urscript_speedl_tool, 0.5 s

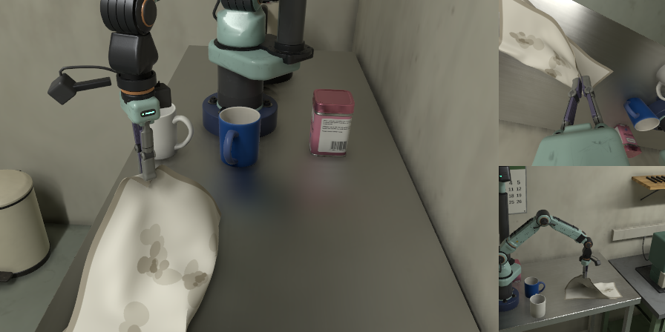R -128 323 504, 0 100 0, -54 0 84, 2. Camera 470, 1 54 84, 100 -2 0

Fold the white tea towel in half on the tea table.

speedl(in_tool([-0.026, 0.012, 0.026, 0.00, 0.00, -0.04]), a=5)
rq_move(255)
